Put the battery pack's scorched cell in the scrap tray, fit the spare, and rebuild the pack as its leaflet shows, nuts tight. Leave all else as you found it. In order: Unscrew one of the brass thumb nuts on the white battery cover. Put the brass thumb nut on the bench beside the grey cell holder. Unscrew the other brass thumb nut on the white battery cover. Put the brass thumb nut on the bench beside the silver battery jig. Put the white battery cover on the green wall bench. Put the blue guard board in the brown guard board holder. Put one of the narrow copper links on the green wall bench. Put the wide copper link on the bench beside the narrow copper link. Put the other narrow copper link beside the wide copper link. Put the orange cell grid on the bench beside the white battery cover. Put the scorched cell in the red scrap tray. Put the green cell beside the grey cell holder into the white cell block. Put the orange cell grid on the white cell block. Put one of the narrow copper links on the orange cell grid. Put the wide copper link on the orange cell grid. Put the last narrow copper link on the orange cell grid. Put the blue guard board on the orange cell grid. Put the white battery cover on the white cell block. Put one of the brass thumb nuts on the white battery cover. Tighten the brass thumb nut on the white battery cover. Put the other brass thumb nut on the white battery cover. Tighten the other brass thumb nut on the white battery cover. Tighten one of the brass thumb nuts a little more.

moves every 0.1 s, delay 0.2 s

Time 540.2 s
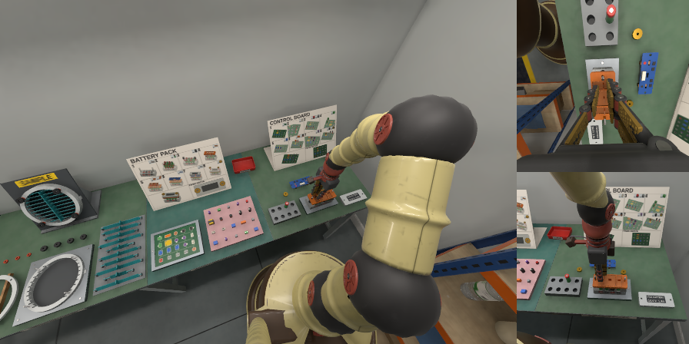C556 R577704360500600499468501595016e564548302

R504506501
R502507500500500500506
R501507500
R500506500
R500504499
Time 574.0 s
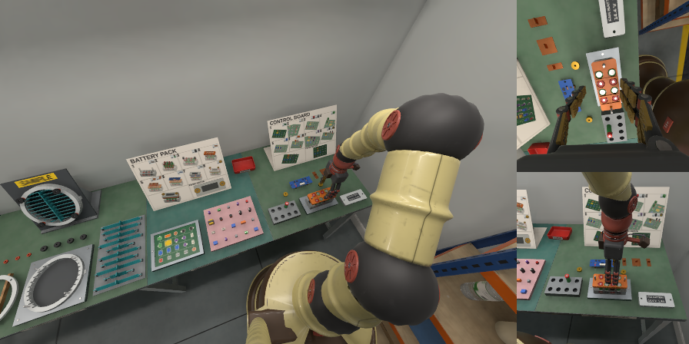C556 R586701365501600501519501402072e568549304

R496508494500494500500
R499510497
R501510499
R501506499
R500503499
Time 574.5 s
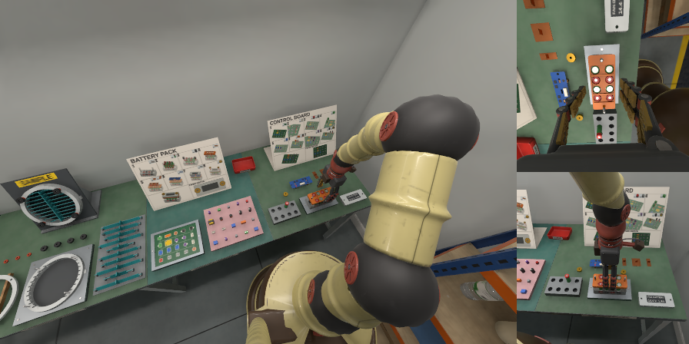C556 R584706362501600501531501405072e568551306

hold
hold
hold
R499502499
R499506498
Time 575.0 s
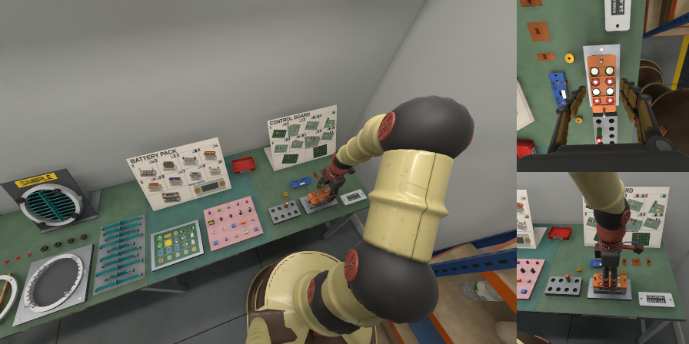C556 R584707362500600501531501405072e568551306

R499508498
R499507498
R500504498500499500500
R500502498
hold
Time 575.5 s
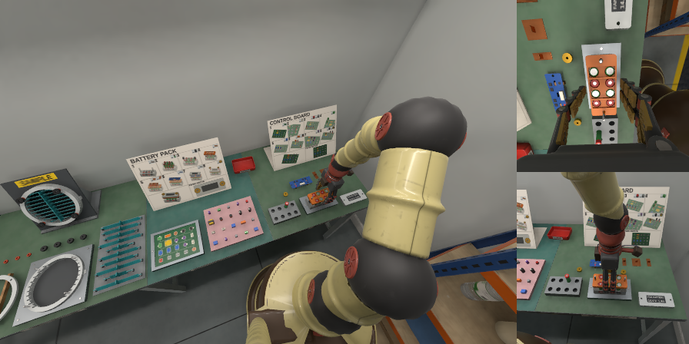C556 R584711361500600501532501405072e569553308

hold
hold
R500498499500500500476
hold
hold
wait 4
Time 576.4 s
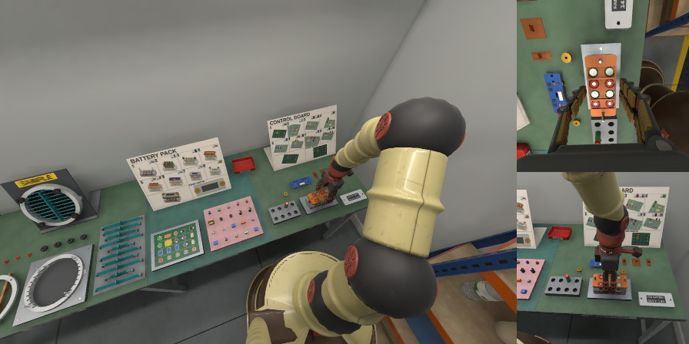C556 R584711361500600501532500405064e569553309

hold
hold
hold
hold
hold
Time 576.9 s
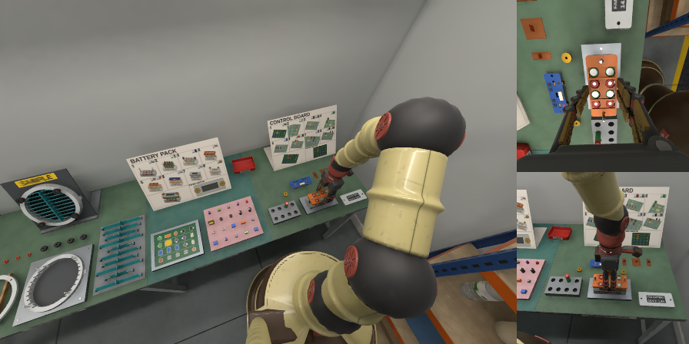C556 R584711361500600501532501405057e569553308

R499497499
R499495499
R500494499
R500494499
R500494499
R500494499
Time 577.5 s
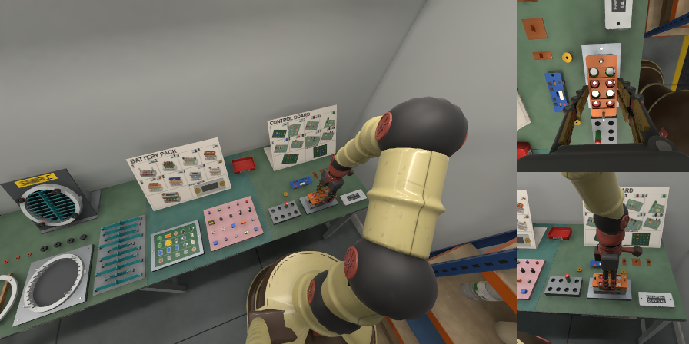C556 R584710361500600501532501405057e568553308

hold
R500497499
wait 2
R500497499
R500496499
R500495499
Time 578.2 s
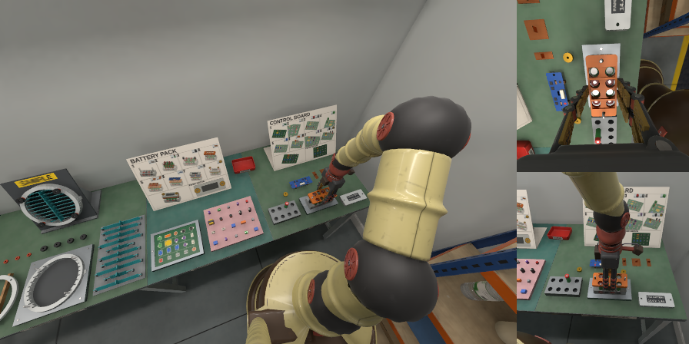C556 R584709361500600501532500405057e568552307

R500493499
R500490499
R500487499
R499485499
R500484499
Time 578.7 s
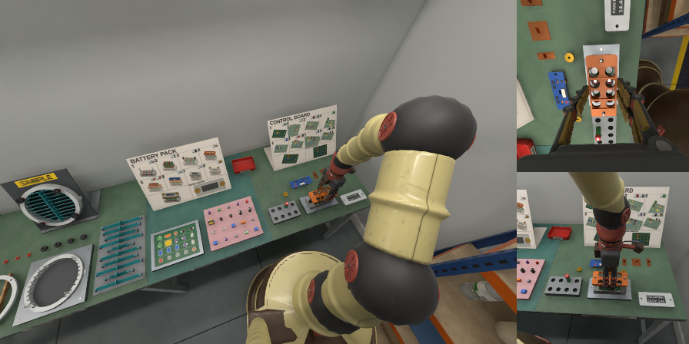C556 R584705361500600501532501405057e568550305

R503484502
R508486505
R519490512
R530494518
R539497524
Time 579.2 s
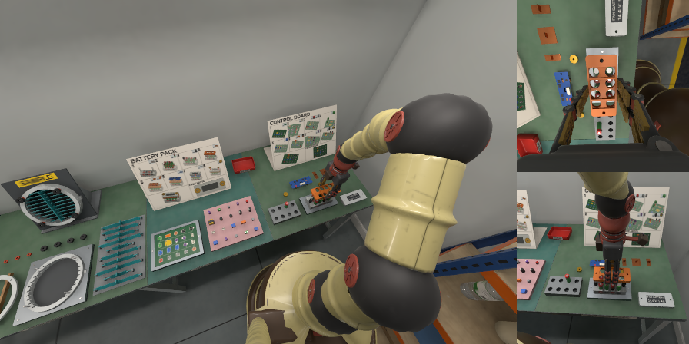C556 R588699364500600501532501405057e568548303

R543498527
R544499527
R543499526
R541500525
R537502524
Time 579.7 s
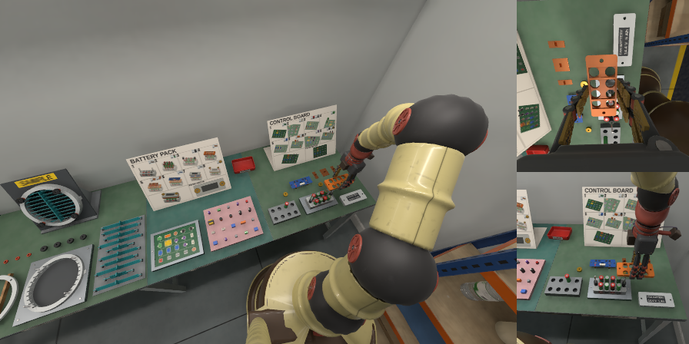C556 R608699377499600500532500405057e579555311

R530507521
R523512518
R516518515
R511523513
R506530508
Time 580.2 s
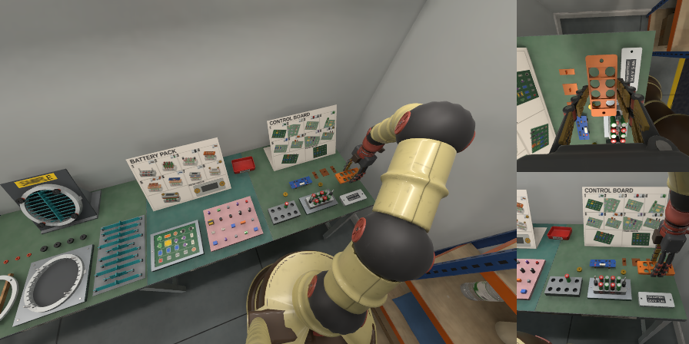C556 R623704388500600500532500405057e587564320

R503534505
R501537501
R500535499
R499526498
R499516498
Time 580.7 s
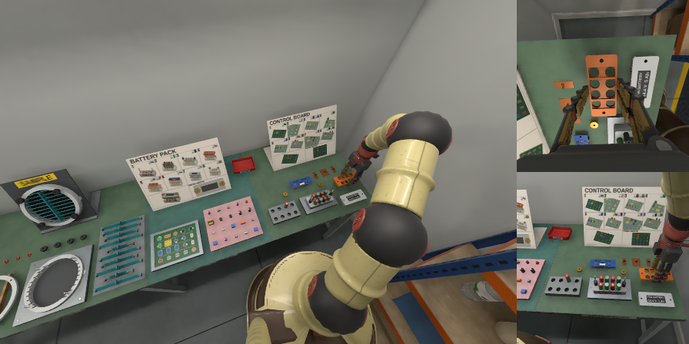C556 R625722391500600500532500405057e592576327

R499508499
R498505498
R498503499
hold
hold
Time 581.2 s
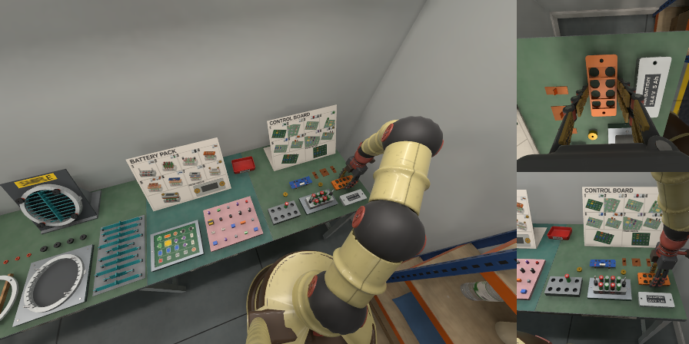C556 R625728390500600501532500405057e593580329

hold
R499498498500500500515
hold
hold
hold
hold
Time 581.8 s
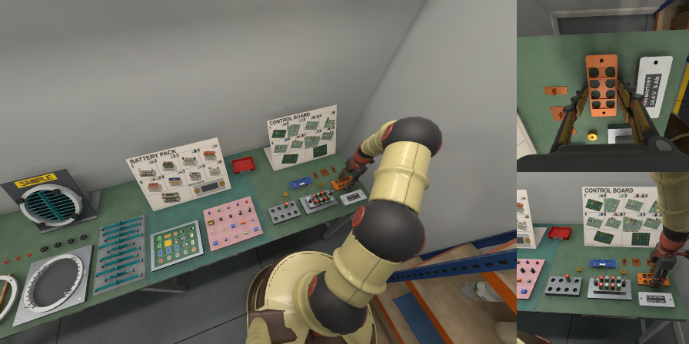C556 R625728390500600500532500405057e593580329

hold
hold
hold
hold
hold
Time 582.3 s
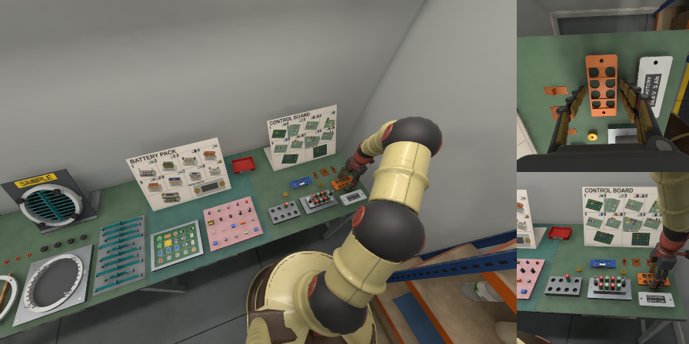C556 R625728390500600500532500405072e593580329

R500489499
R500479499
R498470498
R495469495500500500460
R491464492500500500460
R487460487500500500460
R483460483
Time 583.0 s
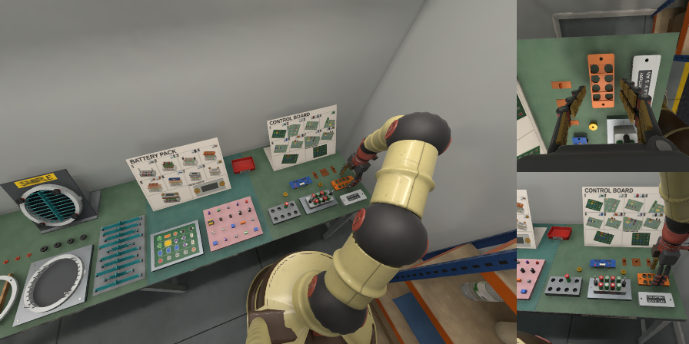C556 R624717390500600501532501405072e590571324

R480463479
R475474476499500501462
R470484474
R466493472
R464496471
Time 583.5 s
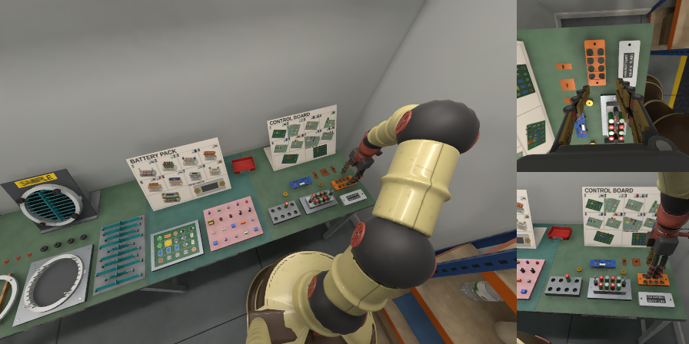C556 R615701380500600501532501405048e581557313

R462498469
R462498469
R464499471
R469501475
R478504483
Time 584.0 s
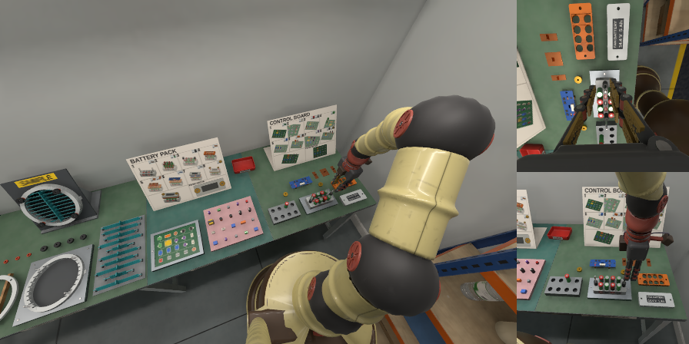C556 R597700366501600501532501405030e572549303

R487507490
R494509495
R498508497
R499506498
R499503498
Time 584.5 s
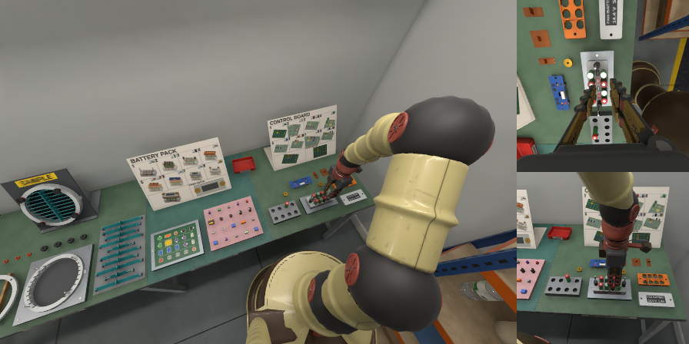C556 R589703360500600501532501405030e569549303

hold
hold
hold
R500501498500500500491
R499504498
R499505497
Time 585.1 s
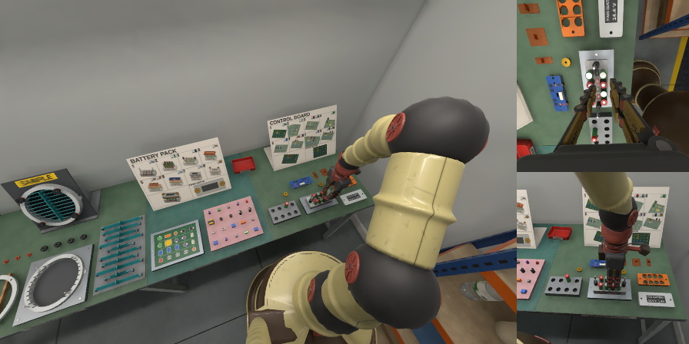C556 R588705359500600501532501405030e570550303

R500504498
R500503498
R500503499
R499503499
R499503499
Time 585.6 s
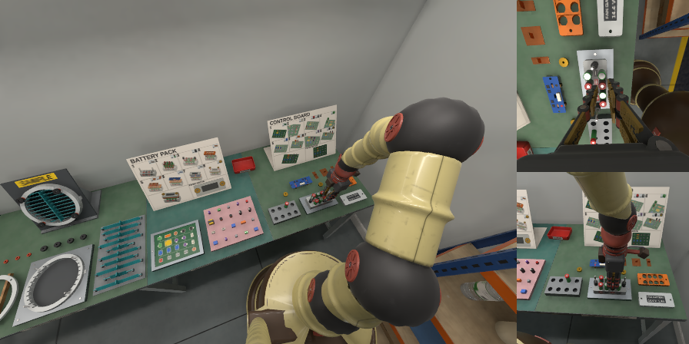C556 R588708358500600500532500405021e570551305

hold
R500500499
hold
hold
hold
R500499500
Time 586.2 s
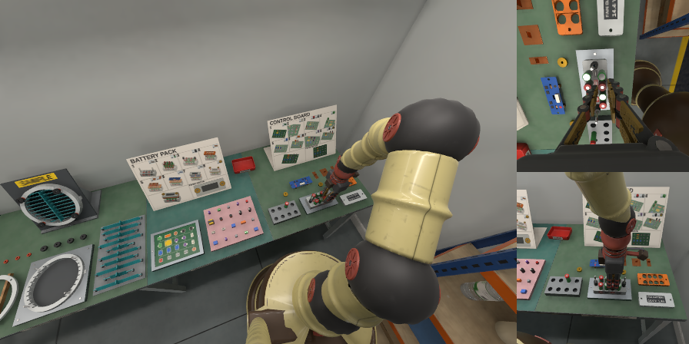C556 R588709358500600501532501405021e571552306

R501500500500501500500
R501501500
R501502499
R501503499
R501503498
R500503499
R499503499
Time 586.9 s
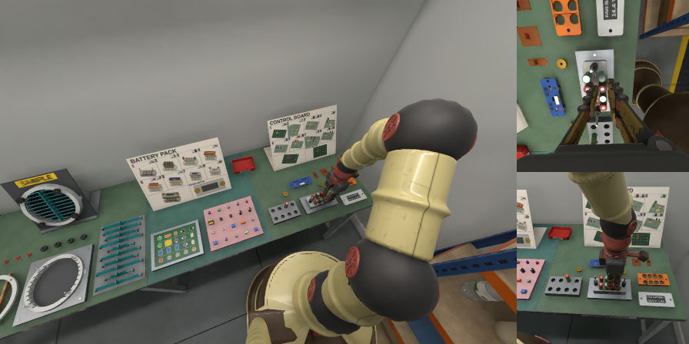C556 R589711359500600500531500405021e571553307

R499502499
R499502498
hold
hold
R500499499
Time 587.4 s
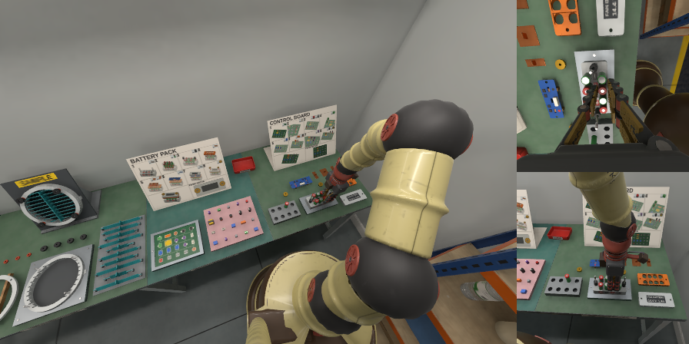C556 R589713359500600500531500405021e572554308

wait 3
R499498499
R499498500501500500490
Re500500507
hold
hold
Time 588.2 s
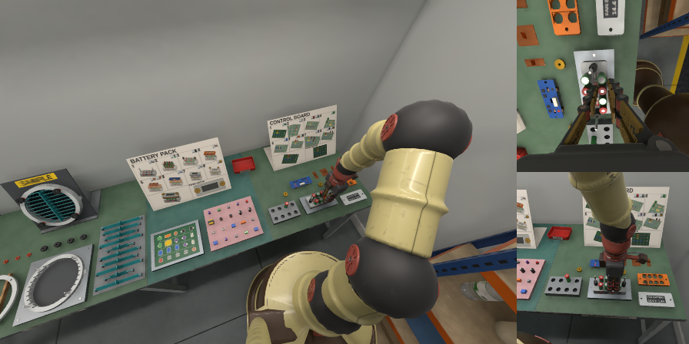C556 R589713359500600501531501405021e572554308

hold
hold
hold
R499498499500499500493
hold
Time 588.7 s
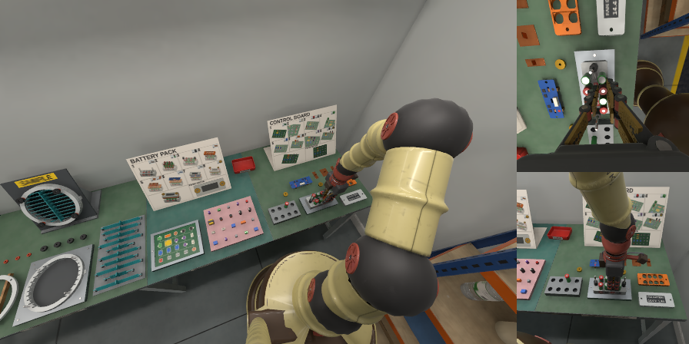C556 R589713359500600501531501405016e572554309

hold
hold
R500497499
R499496499
R499495499
R499495499
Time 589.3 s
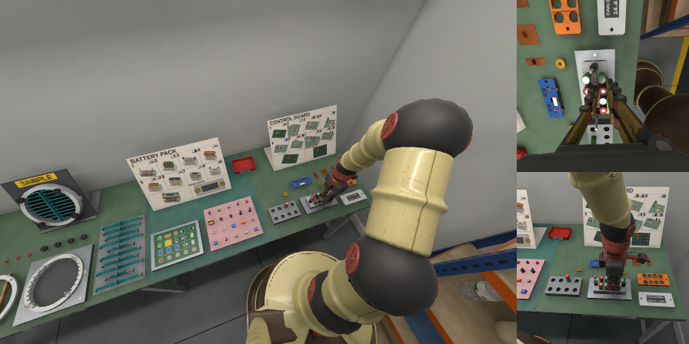C556 R589713359500600501532501405016e572554308

R500495499
R500495499
hold
R500497500
hold
